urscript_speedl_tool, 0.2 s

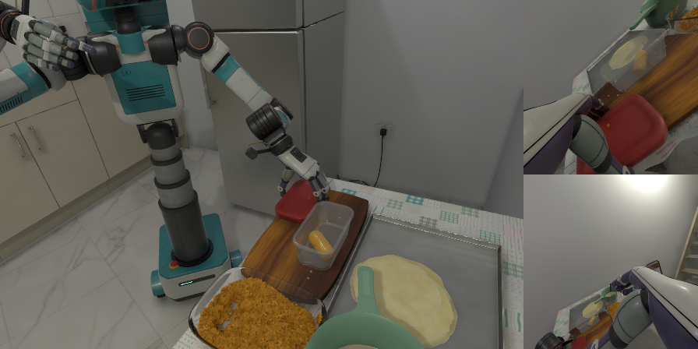R -365 94 677, 85 51 11, 22 -17 -96, 93, tips 15 -10 122, 21 103 119, 4 105 123, -13 105 119, -28 101 98. L 62 505 695, 0 100 0, -86 0 51, 93, tips 15 8 121, 21 -103 119, 4 -102 123, -13 -102 119, -28 -100 99. Camera 538, -5 52 85, 100 9 0

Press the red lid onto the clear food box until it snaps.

speedl(in_tool([0.000, 0.000, 0.000, 0.00, 0.00, 0.00]), a=5) # right
rq_move(0) # right
set_thumb([0.000, 0.000, 0.000]) # right
set_index([0.000, 0.000, 0.000]) # right
set_middle([0.000, 0.000, 0.000]) # right
set_ring([0.000, 0.000, 0.000]) # right
set_little([0.000, 0.000, 0.000]) # right
speedl(in_tool([0.000, 0.000, 0.000, 0.00, 0.00, 0.00]), a=5) # left
rq_move(31) # left
set_thumb([0.001, -0.040, 0.006]) # left
set_index([0.000, 0.023, 0.006]) # left
set_middle([0.000, 0.015, 0.005]) # left
set_ring([0.000, 0.014, 0.004]) # left
set_little([-0.001, 0.012, 0.004]) # left
